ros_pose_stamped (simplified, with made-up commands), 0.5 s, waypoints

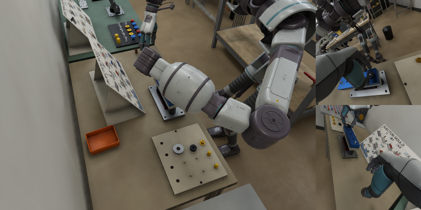R 610 -124 141, 1 0 -100, 58 81 1, 67, tips 21 14 153, 33 102 155, 9 102 154. L 562 268 147, 0 -2 -100, 90 43 -1, 25, tips 10 -39 150, 34 -84 155, 9 -84 154. Base. Camera 756 941 885, -12 -64 -76, -98 18 0
right_pose: {position: {x: 0.6102, y: -0.1239, z: 0.1410}, orientation: {x: 0.304, y: 0.953, z: 0.003, w: 0.005}}
right_gripper: {position: 0.0673}
right_thumb: {thumb_x: 0.0212, thumb_y: 0.0141, thumb_z: 0.1531}
right_index: {index_x: 0.0335, index_y: 0.1015, index_z: 0.1549}
right_middle: {middle_x: 0.0088, middle_y: 0.1021, middle_z: 0.1542}
left_pose: {position: {x: 0.5624, y: 0.2683, z: 0.1465}, orientation: {x: 0.534, y: 0.845, z: -0.007, w: 0.005}}
left_gripper: {position: 0.0249}
left_thumb: {thumb_x: 0.0096, thumb_y: -0.0391, thumb_z: 0.1501}
left_index: {index_x: 0.0339, index_y: -0.0844, index_z: 0.1546}
left_middle: {middle_x: 0.0093, middle_y: -0.0843, middle_z: 0.1544}
base: {forward: 0.0000, left: 0.0000, turn_left: 0.000}

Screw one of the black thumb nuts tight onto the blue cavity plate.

right_pose: {position: {x: 0.6118, y: -0.1228, z: 0.1401}, orientation: {x: 0.304, y: 0.953, z: 0.002, w: 0.005}}
right_gripper: {position: 0.0674}
right_thumb: {thumb_x: 0.0213, thumb_y: 0.0137, thumb_z: 0.1532}
right_index: {index_x: 0.0333, index_y: 0.1010, index_z: 0.1549}
right_middle: {middle_x: 0.0088, middle_y: 0.1023, middle_z: 0.1542}
left_pose: {position: {x: 0.5635, y: 0.2726, z: 0.1412}, orientation: {x: 0.191, y: 0.982, z: 0.002, w: 0.003}}
left_gripper: {position: 0.0378}
left_thumb: {thumb_x: 0.0218, thumb_y: -0.0294, thumb_z: 0.1538}
left_index: {index_x: 0.0339, index_y: -0.0864, index_z: 0.1546}
left_middle: {middle_x: 0.0093, middle_y: -0.0860, middle_z: 0.1548}
base: {forward: 0.0001, left: -0.0002, turn_left: 0.000}
